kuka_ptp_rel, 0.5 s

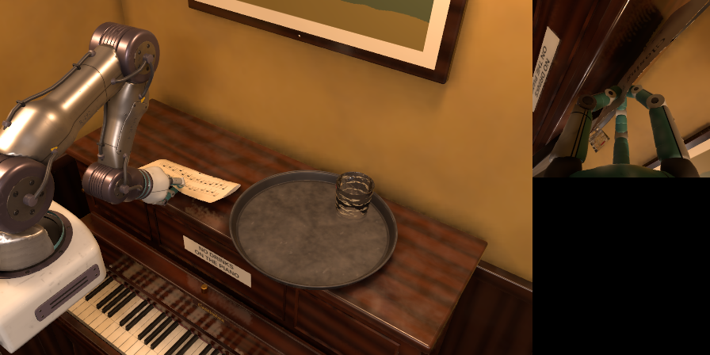R joints -9 68 147 -87 -1, 422 58 1172, 78 12 -61, 60 11 79, 3, tips 0 -7 123, 8 5 123, -7 4 124. Torso joints 982. Camera -166 -610 1892, 63 46 -63, 59 -81 1

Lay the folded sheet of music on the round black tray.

PTP_REL {A1 4.88, A2 -27.37, A3 -3.60, A4 36.92, A5 0.12}
GRIP(0.6)
